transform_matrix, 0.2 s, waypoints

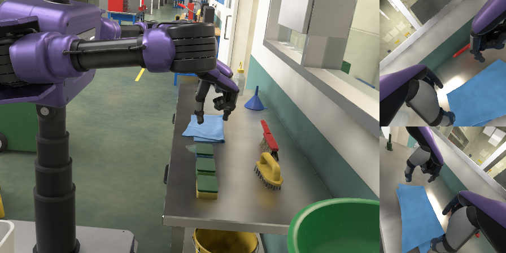R 662 94 958, 0 0 -100, 86 52 0, 66, tips 26 20 218, 26 147 220, 11 76 130, -17 70 116, -38 68 105. L 686 354 954, 0 0 -100, -100 6 0, 66, tips 26 -19 218, 26 -147 220, 11 -76 130, -17 -70 116, -37 -69 104. Camera 522 -1350 1462, 3 93 -36, 100 0 9
right matrix: -0.518 0.855 0.002 0.662 0.855 0.518 -0.004 0.094 -0.005 -0.001 -1.000 0.958; gripper: 0.066; thumb: 0.026 0.020 0.218; index: 0.026 0.147 0.220; middle: 0.011 0.076 0.130; ring: -0.017 0.070 0.116; little: -0.038 0.068 0.105
left matrix: -0.063 -0.998 0.002 0.686 -0.998 0.063 0.002 0.354 -0.002 -0.002 -1.000 0.954; gripper: 0.066; thumb: 0.026 -0.019 0.218; index: 0.026 -0.147 0.220; middle: 0.011 -0.076 0.130; ring: -0.017 -0.070 0.116; little: -0.037 -0.069 0.104

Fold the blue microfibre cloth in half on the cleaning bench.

right matrix: -0.613 0.790 -0.005 0.647 0.790 0.613 0.006 0.100 0.008 0.000 -1.000 0.957; gripper: 0.053; thumb: 0.026 0.028 0.218; index: 0.026 0.136 0.220; middle: 0.011 0.076 0.131; ring: -0.017 0.071 0.116; little: -0.037 0.068 0.105
left matrix: -0.077 -0.997 0.006 0.676 -0.997 0.077 0.001 0.361 -0.002 -0.005 -1.000 0.950; gripper: 0.053; thumb: 0.026 -0.028 0.218; index: 0.026 -0.136 0.220; middle: 0.011 -0.076 0.131; ring: -0.018 -0.070 0.116; little: -0.037 -0.069 0.105
